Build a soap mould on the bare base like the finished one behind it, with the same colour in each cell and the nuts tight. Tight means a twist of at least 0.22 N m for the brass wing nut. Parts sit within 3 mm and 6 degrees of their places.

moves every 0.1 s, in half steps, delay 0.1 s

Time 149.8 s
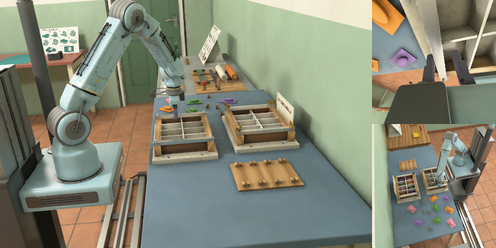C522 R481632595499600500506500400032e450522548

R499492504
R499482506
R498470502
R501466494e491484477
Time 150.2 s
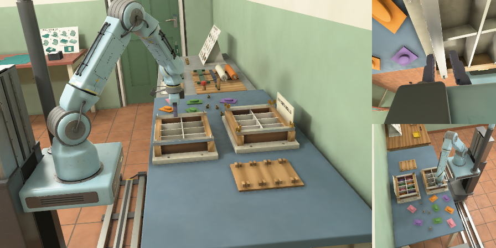C522 R480630596499600500505500400028e450521548

R501476494
hold
hold
hold
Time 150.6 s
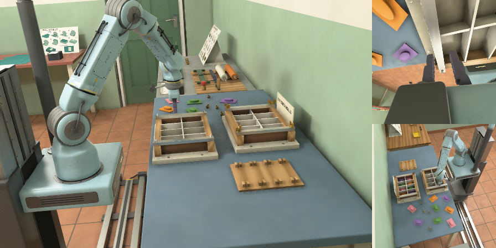C522 R480626595499600500506500400028e448519545

hold
B500504500
B500511500
B500519500
B500526500
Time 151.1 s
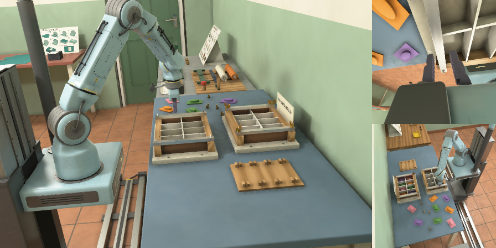C522 R480626597499600500505500400028e448519547

B500534500
B500541500
B500547500
B500551500
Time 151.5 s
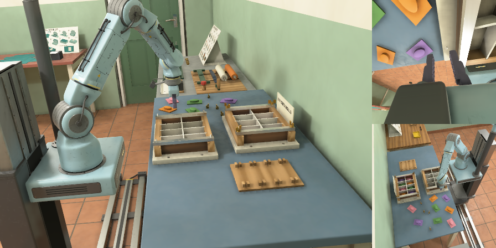C522 R479626611499600500506500400028e447519561

B500556500
B500560501
B500564501
B501566500
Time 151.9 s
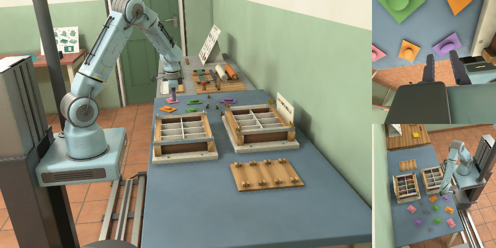C522 R478626636499600500506500400028e446519586

B501567500
B500566500
B500567500
B500566500
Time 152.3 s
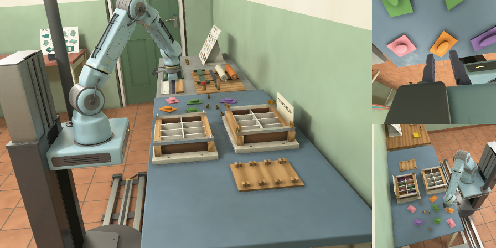C522 R476626669499600500506500400028e444519623

B500564500
B500561500
B500556500
B501552500
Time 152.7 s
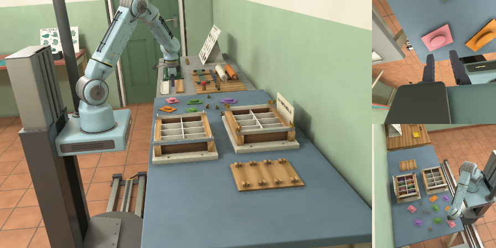C522 R475626694499600500506500400028e443519644

B501547501
B499541500
B500535500
B501528500
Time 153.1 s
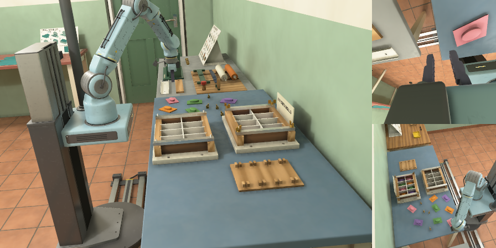C522 R473626716499600500506500400028e441519665

B500521500
B500513500
hold
hold
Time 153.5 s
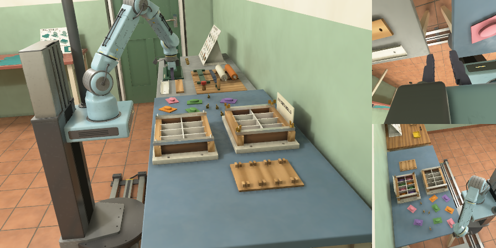C522 R473626725499600500506500400028e441519675

hold
hold
hold
hold
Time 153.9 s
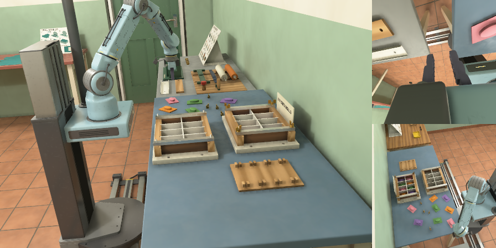C522 R473626725499600500506500400028e441519675

R498500488500498500500
R496500470500492500500
R494498440500486500500
R489500414500480500530
